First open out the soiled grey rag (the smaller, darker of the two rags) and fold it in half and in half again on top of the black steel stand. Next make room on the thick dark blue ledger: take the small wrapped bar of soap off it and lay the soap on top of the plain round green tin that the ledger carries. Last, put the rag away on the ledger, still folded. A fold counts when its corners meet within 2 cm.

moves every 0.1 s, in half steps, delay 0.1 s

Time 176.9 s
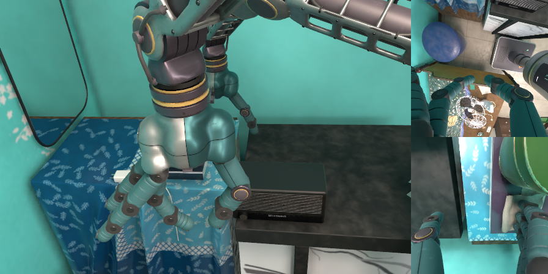C534 R494685541500600500402500519202t500380732i537617735m500616734r463617735e530546449 L484623372500600500600500500025t500528732i537336707m500474734r463336707e547478298

R487500500
hold
hold
hold
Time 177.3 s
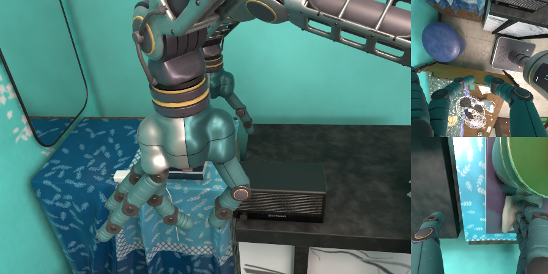C534 R491685541500600500402500519202t500380732i537617735m500617735r463617735e530547449 L484623372500600500600500500025t500528732i537336707m500474734r463336707e547478298

R501480497
R501458497
R503436497m500500499
R506428494
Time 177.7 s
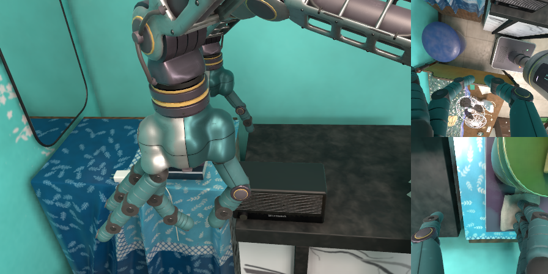C534 R491680542501600500402501519202t500380732i537616735m500617735r463617735e530543448 L484624372500600500600500500025t500528732i537336707m500474734r463336707e547478298

R514426491e504472486
R527428487e505466484
R545432477e510450478
R562432472e517436474
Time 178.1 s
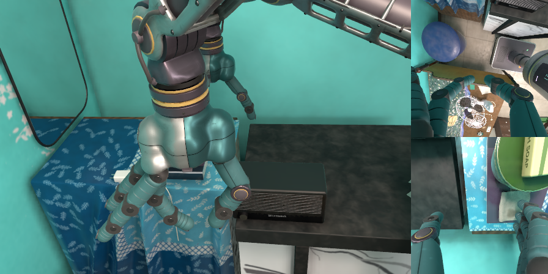C534 R495666540501600501402500519202t500380732i537616735m500617734r463617735e533531443 L484624372500600500600500500025t500528732i537336707m500474734r463336707e547478298

R569438467e519438475
R567444468e520446477
R555454474e515464482
R538466481
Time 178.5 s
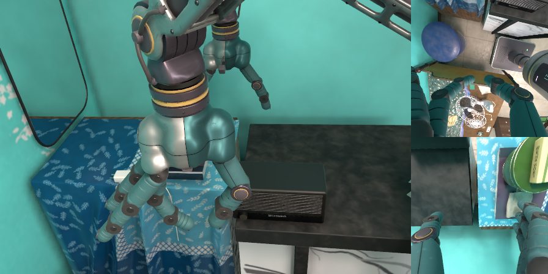C534 R508655533500600501402499519202t500380732i537616735m500617734r463617735e538516436 L484623372500600500600500500025t500528732i537336707m500474734r463336707e547478298

R520482489i500501500
hold
R501498497
hold
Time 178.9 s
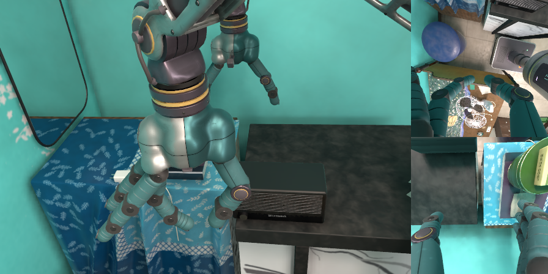C534 R512652532501600500402501519202t500380732i537617735m500617734r463617735e539514436 L484624372500600500600500500025t500528732i537336707m500474734r463336707e547478298

R501494497
R482490502506498500500
R456484506513494502500
R426480511520490502500e470518466
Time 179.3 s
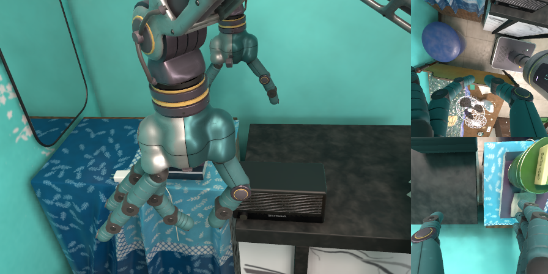C534 R509651533501600502402501518202t500380732i537617735m500617734r463617735e538515434 L484623372500600500600500500025t500528732i537336707m500474734r463336707e547478298

R409474517524486503500e464524459
R399474520528486503500e463528455
R399474520528486503500e464528455
R399478518529486505500e463534455
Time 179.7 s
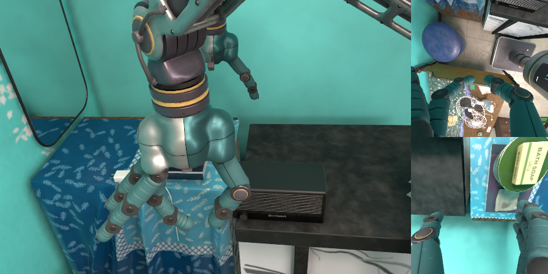C534 R490647538499598519400497509202t500380732i537617735m500617734r463617735e531519425 L483624372500600500600500500025t500528732i537336707m500474734r463336707e547478298

R396482517531484505500
R395492513529486505500
R391496508527488506500
R395504506525488507500e461564470
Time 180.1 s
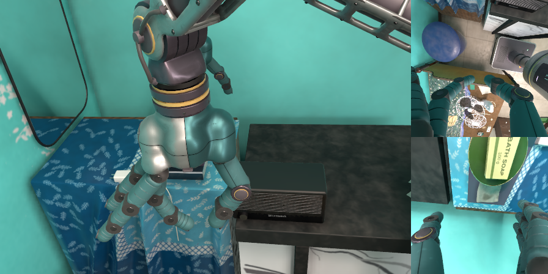C534 R468645542495593536400495499202t500380732i537617735m500617734r463617735e524528418 L484623372500600500600500500025t500528732i537336707m500474734r463336707e547478298

R396510502523488505500e462572472
R399518501523486505500e462578474
R403524500523488507500e467574477
R423536495519490507500
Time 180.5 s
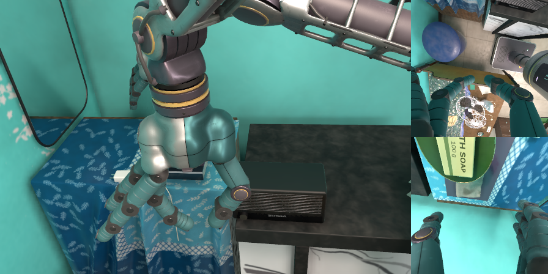C534 R446648544490587548401494490202t500380732i537617735m500617734r463617735e517543413 L484623372500600500600500500025t500528732i537336707m500474734r463336707e547478298

R441544492
R459552490
R467556490
R475552489
